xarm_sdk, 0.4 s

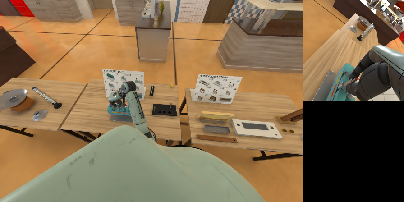R 117 568 217, -2 4 -100, -67 74 4, 0, tips 20 45 148, 22 70 149, 8 54 76, -14 52 67. Base. Head 53 55. Camera 73 58 902, 34 46 -82, 80 -60 0
arm.set_servo_cartesian([117.1, 567.8, 217.0, 177.8, 0.6, -137.7])
arm.set_gripper_position(0)
arm.move_thumb(20.3, 44.6, 148.1)
arm.move_index(22.4, 69.7, 149.4)
arm.move_middle(8.0, 53.7, 76.3)
arm.move_ring(-13.6, 51.7, 67.2)
base.move(0.0, 0.0, 0.0)
head.move(53.1, 55.0)

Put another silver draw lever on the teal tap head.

arm.set_servo_cartesian([116.9, 567.6, 206.0, 177.8, 0.6, -138.1])
arm.move_thumb(22.5, 61.8, 142.1)
arm.move_index(24.5, 54.0, 143.2)
arm.move_middle(7.9, 53.2, 76.5)
arm.move_ring(-13.6, 51.7, 67.1)
base.move(0.1, 0.0, 0.0)
head.move(52.9, 55.0)
